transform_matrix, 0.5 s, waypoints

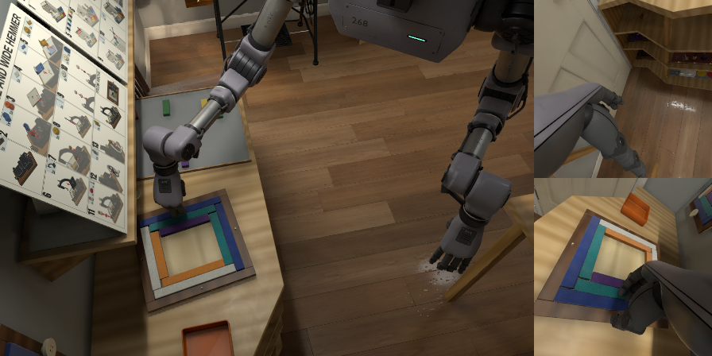R 424 -399 867, -25 -12 -96, 85 45 -28, 33, tips 15 23 125, 23 70 125, 5 71 126, -11 40 66, -27 38 59. L 224 299 916, -38 0 -92, -92 -1 39, 96, tips 15 12 123, 26 -105 124, 5 -106 125, -16 -106 122, -40 -102 103. Base. Camera 835 141 1881, -49 -29 -82, -48 87 -3
right matrix: -0.465 0.848 -0.255 0.424 0.885 0.451 -0.116 -0.399 0.017 -0.279 -0.960 0.867; gripper: 0.033; thumb: 0.015 0.023 0.125; index: 0.023 0.070 0.125; middle: 0.005 0.071 0.126; ring: -0.011 0.040 0.066; little: -0.027 0.038 0.059
left matrix: 0.011 -0.923 -0.385 0.224 -1.000 -0.010 -0.004 0.299 0.000 0.385 -0.923 0.916; gripper: 0.096; thumb: 0.015 0.012 0.123; index: 0.026 -0.105 0.124; middle: 0.005 -0.106 0.125; ring: -0.016 -0.106 0.122; little: -0.040 -0.102 0.103
base: 0.000 0.000 0.000

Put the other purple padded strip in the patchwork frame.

right matrix: 0.078 0.983 -0.165 0.347 0.997 -0.075 0.021 -0.456 0.008 -0.166 -0.986 0.866; index: 0.023 0.071 0.125
left matrix: 0.011 -0.923 -0.385 0.224 -1.000 -0.010 -0.003 0.299 -0.001 0.385 -0.923 0.915
